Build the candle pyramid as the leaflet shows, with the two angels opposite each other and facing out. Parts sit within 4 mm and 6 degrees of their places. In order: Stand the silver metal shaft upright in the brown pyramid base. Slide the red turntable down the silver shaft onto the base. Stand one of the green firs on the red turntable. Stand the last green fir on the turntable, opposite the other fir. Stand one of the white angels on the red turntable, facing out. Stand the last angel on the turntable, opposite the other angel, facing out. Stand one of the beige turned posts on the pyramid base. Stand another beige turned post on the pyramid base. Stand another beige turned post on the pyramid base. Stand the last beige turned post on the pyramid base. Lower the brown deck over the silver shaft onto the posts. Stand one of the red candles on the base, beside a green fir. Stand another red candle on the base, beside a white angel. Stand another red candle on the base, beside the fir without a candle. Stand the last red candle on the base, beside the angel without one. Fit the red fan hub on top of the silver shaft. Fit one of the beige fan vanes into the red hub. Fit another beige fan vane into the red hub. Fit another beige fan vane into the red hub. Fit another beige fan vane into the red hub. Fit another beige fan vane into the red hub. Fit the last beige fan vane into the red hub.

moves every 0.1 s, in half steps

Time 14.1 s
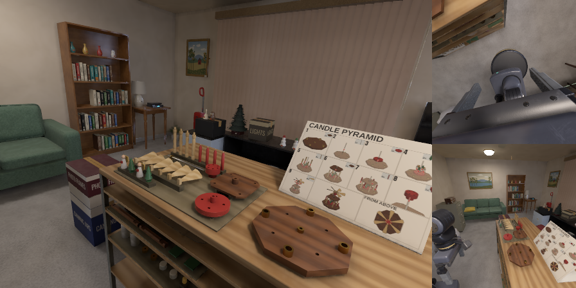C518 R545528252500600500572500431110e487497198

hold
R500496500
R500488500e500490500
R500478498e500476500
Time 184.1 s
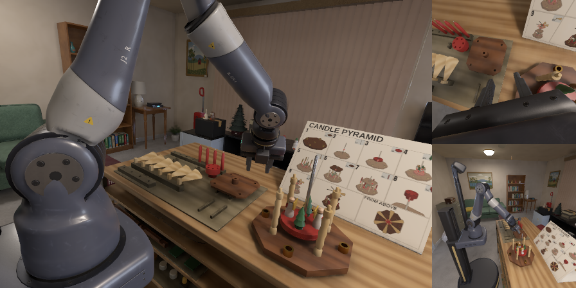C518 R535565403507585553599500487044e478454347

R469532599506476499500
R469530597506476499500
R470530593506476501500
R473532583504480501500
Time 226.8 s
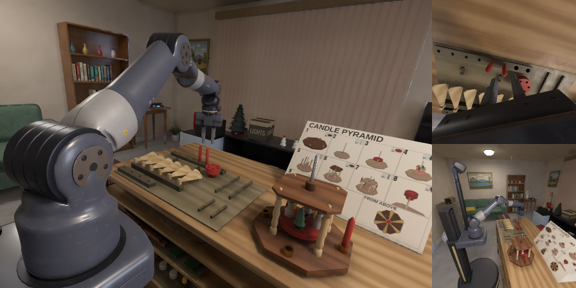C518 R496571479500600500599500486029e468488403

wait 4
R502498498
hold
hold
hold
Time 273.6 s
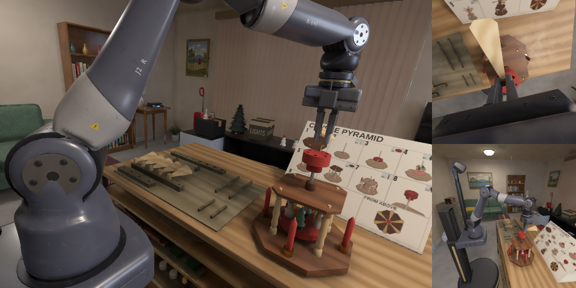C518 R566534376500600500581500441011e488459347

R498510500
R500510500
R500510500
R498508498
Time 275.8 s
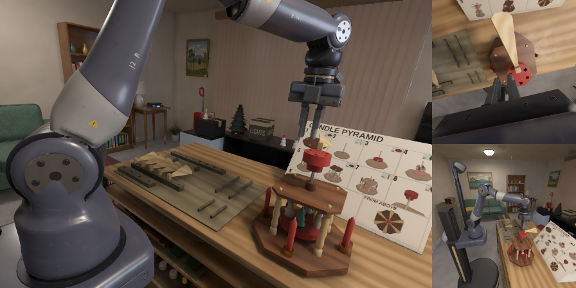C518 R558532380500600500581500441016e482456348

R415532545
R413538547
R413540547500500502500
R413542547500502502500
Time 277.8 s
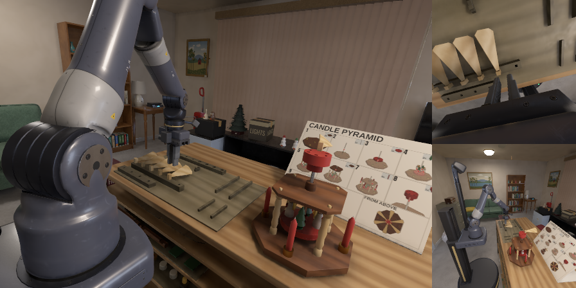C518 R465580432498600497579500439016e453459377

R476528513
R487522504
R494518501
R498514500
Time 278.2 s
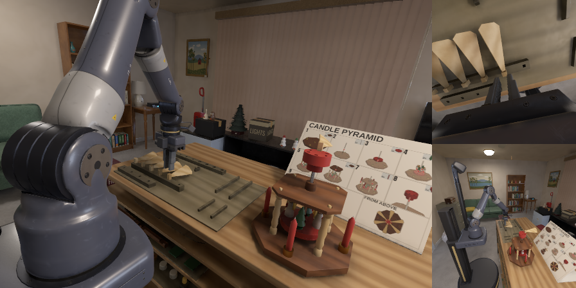C518 R462585434498600497579500439016e452462382

R500510498
hold
hold
R502498498
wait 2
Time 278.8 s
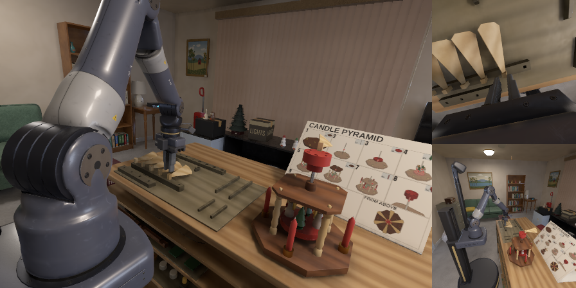C518 R462586434498600497579500439016e453462383

hold
hold
hold
R503498496
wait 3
R500514498500500500509
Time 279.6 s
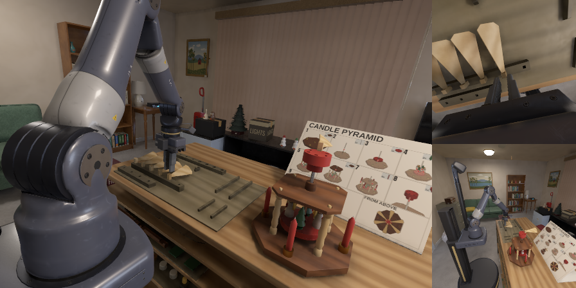C518 R462585434498600497579500439016e453462382

R502528498
R502530498
R500524498
R500518498
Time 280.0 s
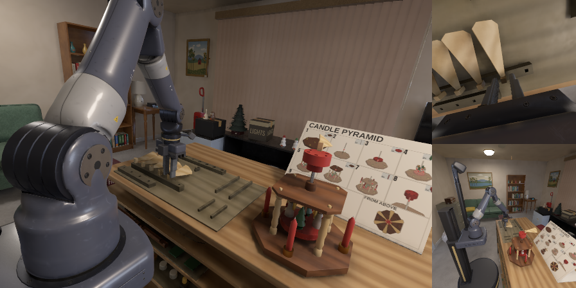C518 R463592434498600497579500439025e454465386

R500512498
R500506498
hold
hold
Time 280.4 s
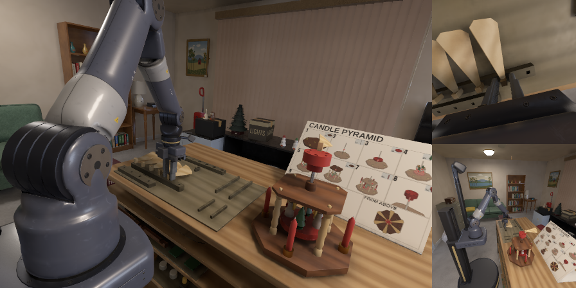C518 R462593434498600497579500439025e454466388

R500498498500500500484
hold
hold
hold
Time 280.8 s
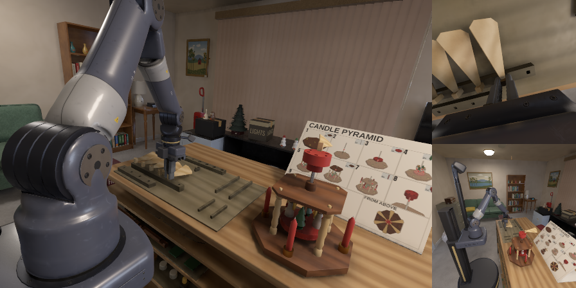C518 R462593434498600497579500439011e454466388

hold
R500490498502500498500
R500480498504500497500
R500468498
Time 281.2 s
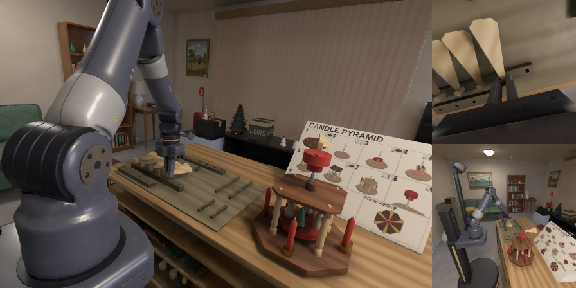C518 R462591434499600499579500439011e453465386

R501462496
R507454491
R518450484500502500500
R540444469500510500500
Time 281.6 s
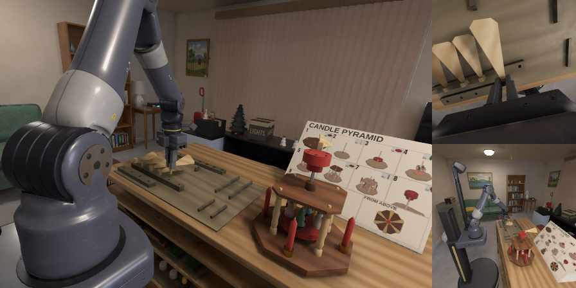C518 R465581432499600499578500437011e453460379

R560442458500518500500
R567448454500528500500
R566458456500534500500
R562464460500536500500
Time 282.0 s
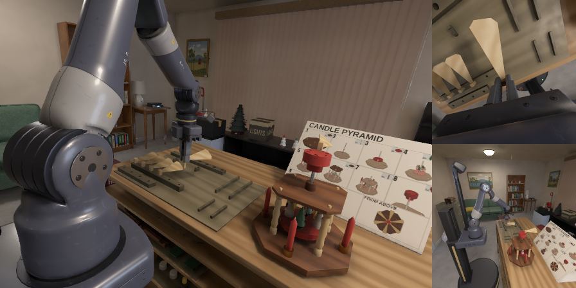C518 R479570422499600500562501422011e456454367

R560464460500538498500
R558466457498536498500
R557466453498536498500
R553466451500536498500
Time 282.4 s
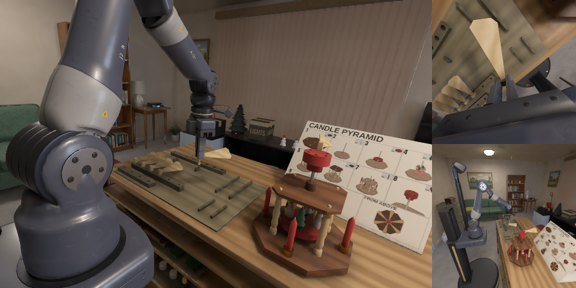C518 R492563413500600500538500408011e458451358

R549466448500536500500
R548468446500538500500
R546468446498536498500
R542468441498536498500
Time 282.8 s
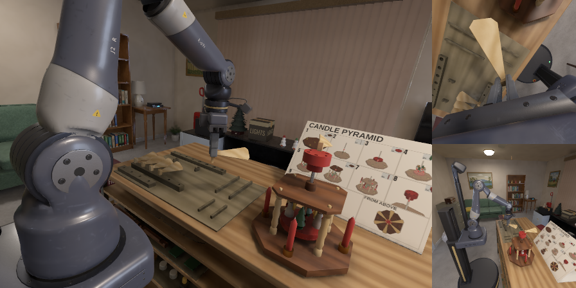C518 R502555401500600500511500401011e458448350

R540468441500536500500
R538470439500536500500
R538470439498536500500
R540468441498536498500
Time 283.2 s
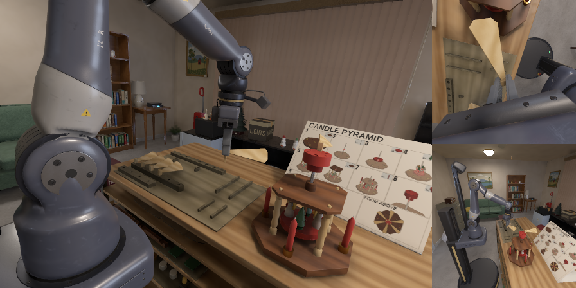C518 R511549388500600500483500401011e456447343

R544468445498536498500
R547468448498536500500
R553468453498536500500
R560466460498538500500
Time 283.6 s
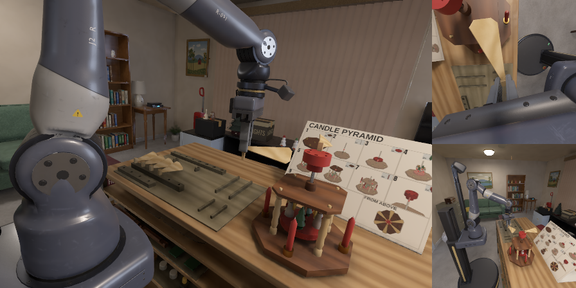C518 R522542377500600499457499410011e456446339

R563466466500538498500
R566468474500536498500
R567468481498536500500
R570468487498536500500
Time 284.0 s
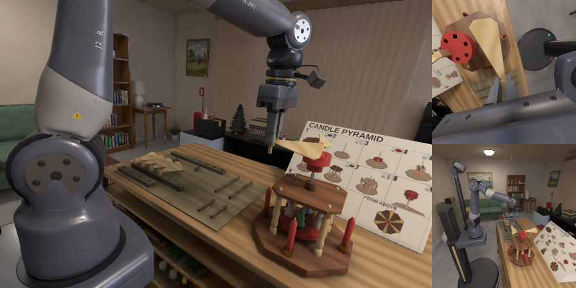C518 R536534372500600499433499426011e463448340

R570470491498536500500
R570472493498536500500
R571474495500536498500
R576478492500532498500
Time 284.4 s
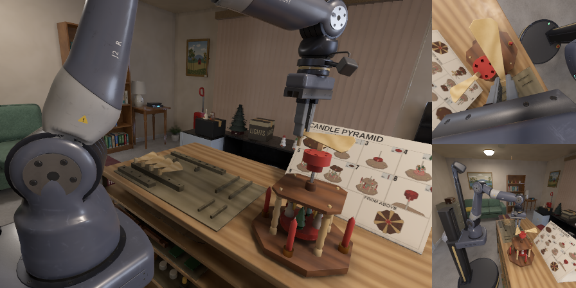C518 R552528371500600499415499447011e474452342

R576484490498526500500
R564494486498518500500
R544504486500508500500
R524512487
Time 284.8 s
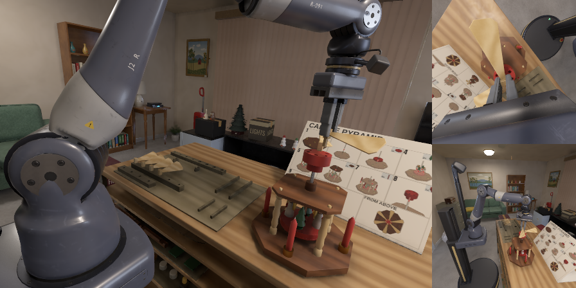C518 R565528368499600498410498456011e485457344

R509516491500500498500
R503516496
R500512498
hold
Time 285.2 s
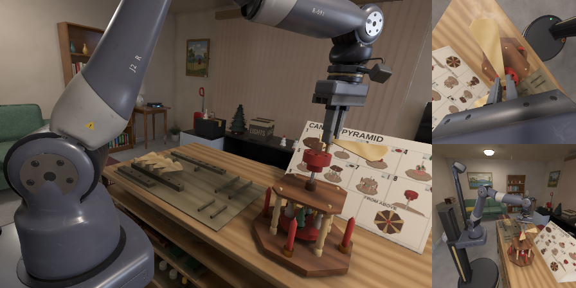C518 R566531367499600498410499456011e487458344

hold
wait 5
R496500499
hold
R498498500
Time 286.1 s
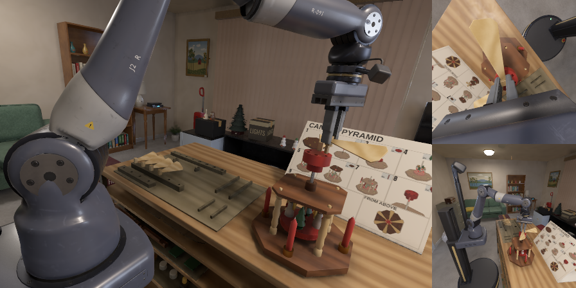C518 R565531367500600498410499456011e486458344

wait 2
R498500500
R498502500
R500504498
R500506498500500498500
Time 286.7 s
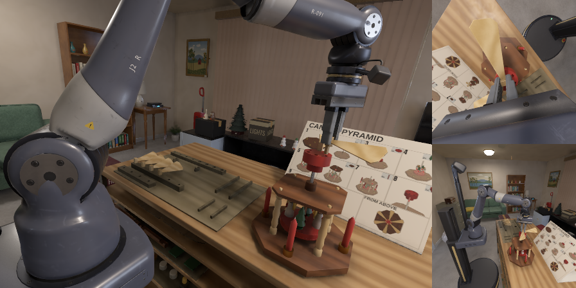C518 R566532367500600498410499456011e486458344

R498508498
R498508500
R498508500
R498510500
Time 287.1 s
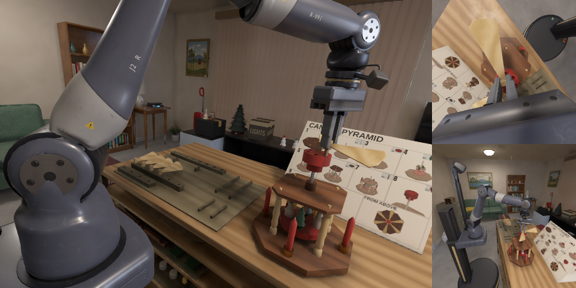C518 R565534367500600498410500456011e486458344

R498510498
R500510498
R500510498
R498510500
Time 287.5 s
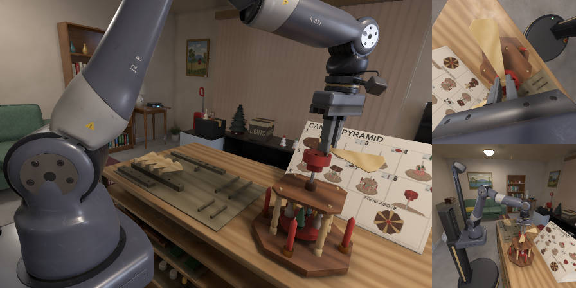C518 R566536367500600498410500456011e487458344

R498508500
hold
hold
hold
R498500500500500500505
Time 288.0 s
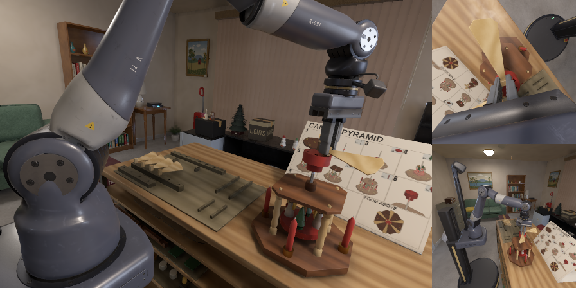C518 R566537367500600498410500456011e487458344

hold
hold
hold
R498494498
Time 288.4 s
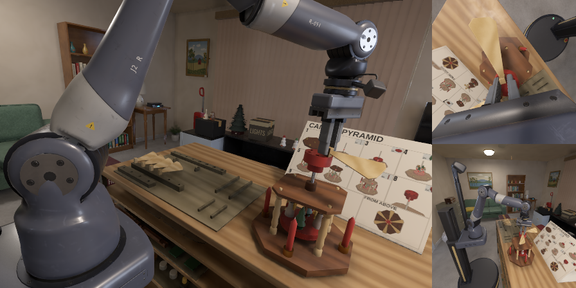C518 R565537367500600498410500456016e487458344

R498484498
R498474500
R498468502
R485472508500498500500
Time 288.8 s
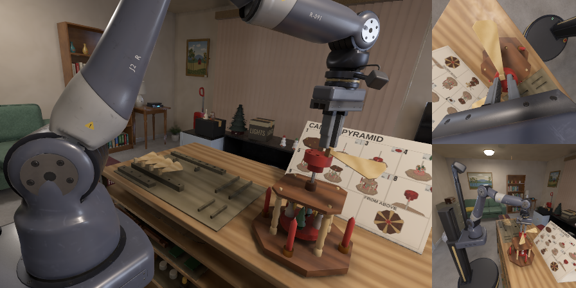C518 R565533367500600498410500456016e486458344

R467484520500496500500
R447500533500488500500
R434514544502478500500
R429522545502470500500
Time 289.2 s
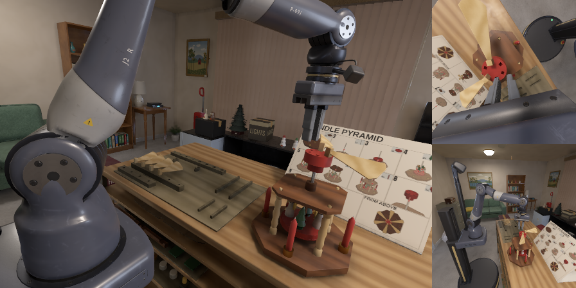C518 R555532374501600499415500448016e479454345

R432524541500466500500
R434526542500464502500
R438528542502464502500
R438528540502464502500
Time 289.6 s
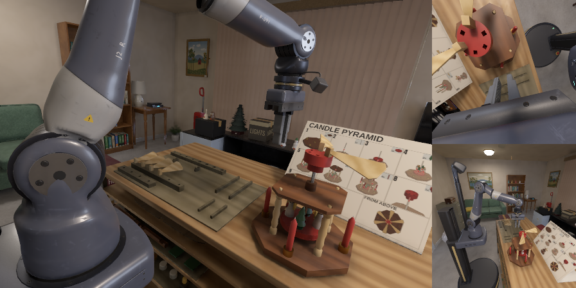C518 R541538384500600499431500427016e471451346

R436526540502464500500
R436526540502464500500
R438526538502464502500
R436528540502464502500
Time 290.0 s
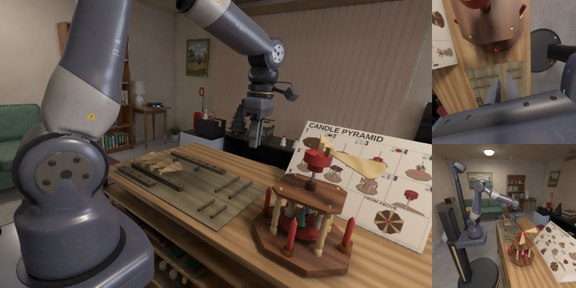C518 R527545393500600500454500411016e466450348

R436528540502464502500
R438526540500464500500
R438526540500466500500
R436526538502466502500
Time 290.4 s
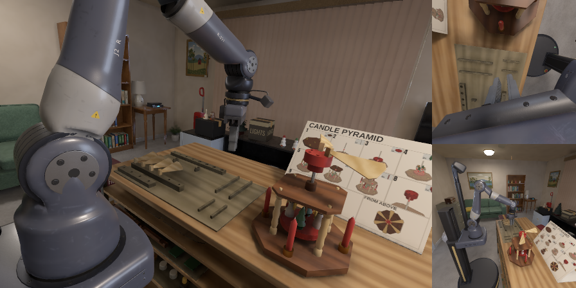C518 R513551402500600500480500402016e462450351

R436528540502464502500
R438528540502464502500
R436528540500464502500
R438526540500464502500
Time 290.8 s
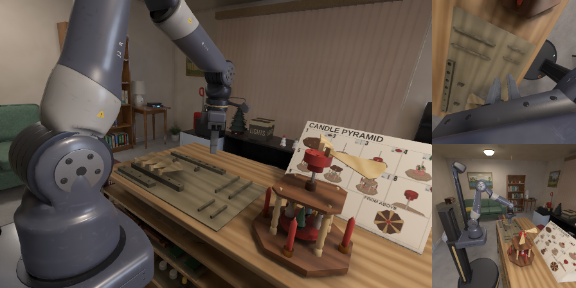C518 R499557411499600500507500400016e460450355

R438526538500464502500
R438528538502464502500
R438528538502464502500
R438526538500464502500
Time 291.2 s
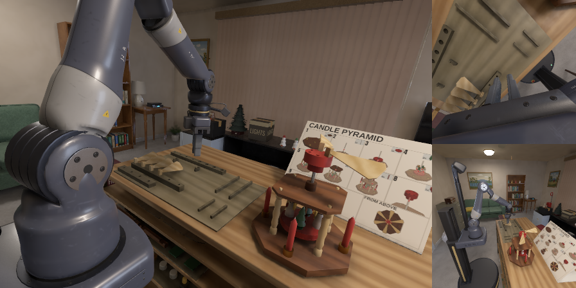C518 R486563420498600499534500406016e457452362

R438526540500464502500
R438526538502464500500
R438526538502464500500
R436528538500464502500
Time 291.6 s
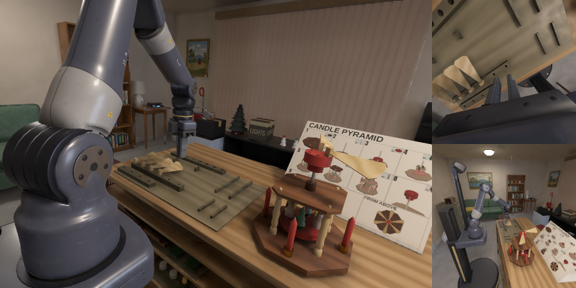C518 R472569429498600498559500419016e454455369

R436530540500464502500
R438532540500468502500
R438536540500474502500
R447536535500482502500
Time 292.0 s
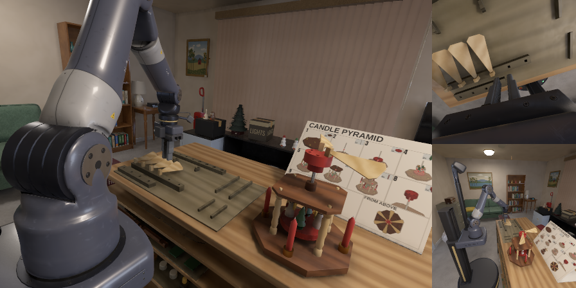C518 R458577438498600497576500435016e450460380

R461532523502492500500
R476528513502498500500
R487522506
R496516501
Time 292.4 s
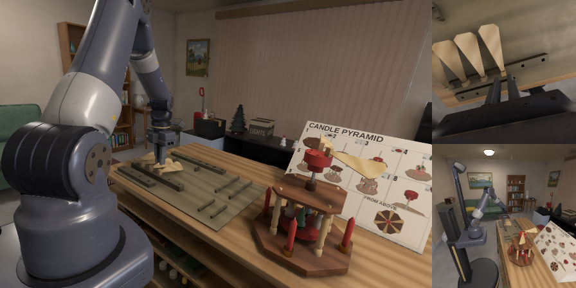C518 R452583442498600497579500438016e447464386

R500514498
R501510496
R500502498
hold
